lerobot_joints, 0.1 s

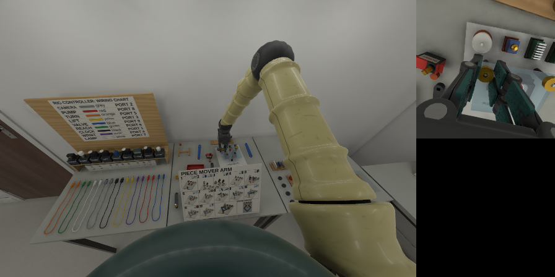R joints 113 2 7 88 -18 -26 18, 798 -175 70, 0 0 -100, -3 -100 0, 22. Torso joints 782. Base. Head -5 45. Camera 131 -7 853, 70 -6 -71, -9 -100 0
{"j1.pos": 112.9, "j2.pos": 2.1, "j3.pos": 7.5, "j4.pos": 88.1, "j5.pos": -17.6, "j6.pos": -26.0, "j7.pos": 18.4, "grip.pos": 20, "t1.pos": 781.8, "forward.pos": 0.0, "left.pos": 0.0, "turn_left.pos": 0.0, "pan.pos": -5.1, "tilt.pos": 45.0}

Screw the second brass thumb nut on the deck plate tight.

{"j1.pos": 112.9, "j2.pos": 1.7, "j3.pos": 7.1, "j4.pos": 88.1, "j5.pos": -16.4, "j6.pos": -26.0, "j7.pos": 21.1, "grip.pos": 13, "t1.pos": 782.7, "forward.pos": 0.0, "left.pos": 0.0, "turn_left.pos": 0.0, "pan.pos": -5.1, "tilt.pos": 45.0}
